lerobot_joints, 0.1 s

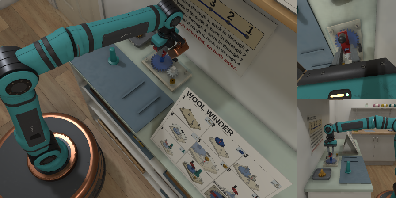R joints -16 6 93 0 80 80, 697 178 102, 0 0 -100, 91 42 0, 23. Base. Camera 410 -445 1001, 16 41 -90, 96 -28 4
{"j1.pos": -15.5, "j2.pos": 6.3, "j3.pos": 93.4, "j4.pos": 0.3, "j5.pos": 80.2, "j6.pos": 80.4, "grip.pos": 21, "forward.pos": 0.0, "left.pos": 0.0, "turn_left.pos": 0.0}

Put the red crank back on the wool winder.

{"j1.pos": -15.5, "j2.pos": 6.3, "j3.pos": 93.9, "j4.pos": 0.3, "j5.pos": 79.6, "j6.pos": 80.4, "grip.pos": 11, "forward.pos": 0.1, "left.pos": -0.2, "turn_left.pos": 0.0}
